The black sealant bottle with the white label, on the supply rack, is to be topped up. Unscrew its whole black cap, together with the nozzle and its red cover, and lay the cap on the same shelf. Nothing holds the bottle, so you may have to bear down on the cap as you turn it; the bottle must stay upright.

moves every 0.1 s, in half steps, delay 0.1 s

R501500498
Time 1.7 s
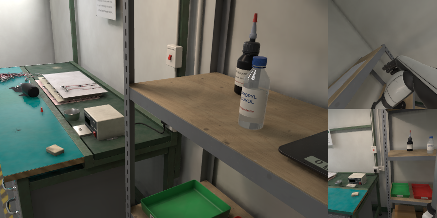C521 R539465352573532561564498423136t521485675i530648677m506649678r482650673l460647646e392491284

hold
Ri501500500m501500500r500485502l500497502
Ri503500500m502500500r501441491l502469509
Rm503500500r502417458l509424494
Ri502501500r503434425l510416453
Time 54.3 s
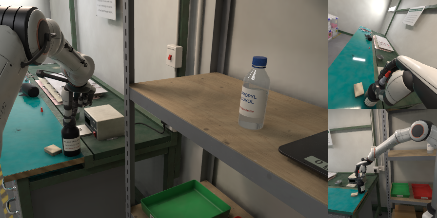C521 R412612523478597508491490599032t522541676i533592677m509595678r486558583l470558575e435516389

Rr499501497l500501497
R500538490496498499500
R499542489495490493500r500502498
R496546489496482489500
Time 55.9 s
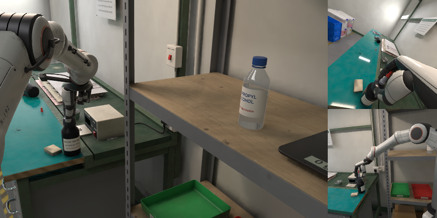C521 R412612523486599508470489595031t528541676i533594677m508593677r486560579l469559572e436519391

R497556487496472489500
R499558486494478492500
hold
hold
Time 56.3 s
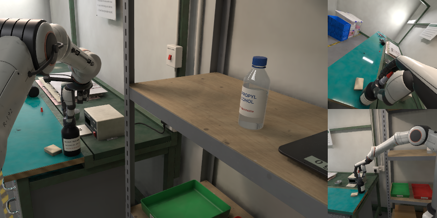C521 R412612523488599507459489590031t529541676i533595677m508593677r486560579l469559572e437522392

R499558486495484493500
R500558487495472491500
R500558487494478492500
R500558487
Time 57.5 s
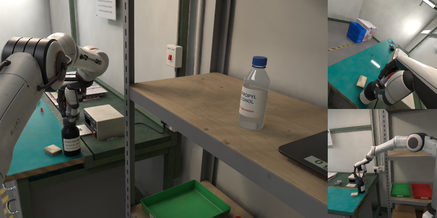C521 R412612523491599506438489577032t527541675i533595677m508594678r486560579l469559572e439531396

R500558487496484492500
R500558487498474490500
R502558488496480492500
hold
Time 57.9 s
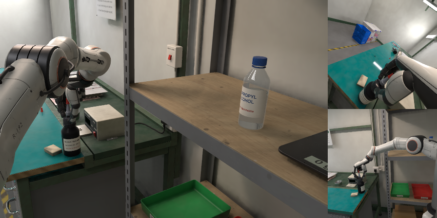C521 R412612524492599507429489569032t526541675i533595677m508594678r486560579l469559572e440536398

hold
R502558488499486492500
R500558487503474487500
R500558487500482487500
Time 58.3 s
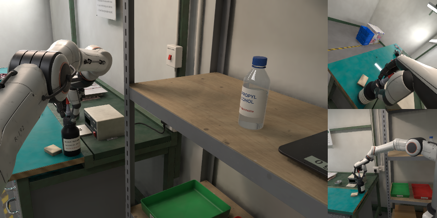C521 R412611523493599510422489562032t526541675i533595677m508594678r486560579l469559572e441538399

R502558488
hold
hold
R502556488500486490500
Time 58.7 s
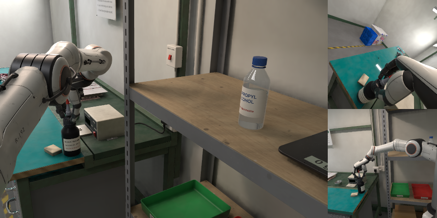C521 R412612523495599510421490560032t525541675i533595677m508594678r486560579l469559572e440539399

R502556488505478488500
R502554488502484491500
hold
hold
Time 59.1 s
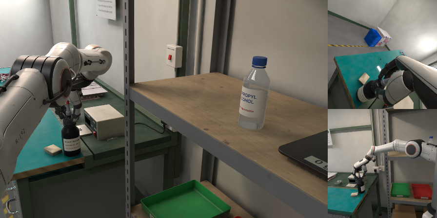C521 R412612523497599514415490551033t524542675i534596678m508595678r486560579l469559572e440540399

R502554488501488493500
R502554488505478491500
R503554490504484493500
hold
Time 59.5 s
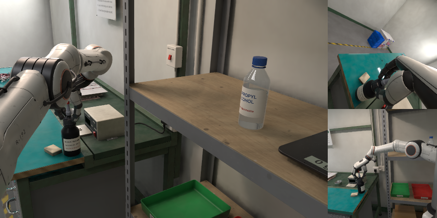C521 R412612523498598518410491543033t523542675i534596678m508596678r486560579l469559572e441540399

R502552491495498496500
hold
hold
R501540493494500498500
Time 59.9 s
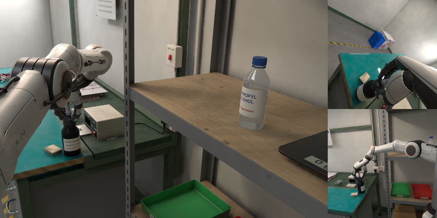C521 R412612523499598518410491542033t523542675i534596678m508596678r486560579l469559572e441541399

R499526494493504499500
R498514496493506499500
R497504497496504499500t501518496i499489498m501490497
R498502496t501506498i500497499m500497499
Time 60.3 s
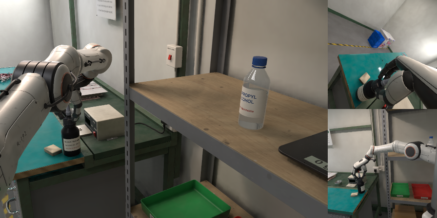C521 R412611523499599514411492546033t522541676i534595678m508595678r486560579l469559572e440543400

R498504496498502499500t501500500i500501500m500501500
Ri499502500m499502500
Rt500499500i499503500m500502500
Rt500499499i500503500m500503500
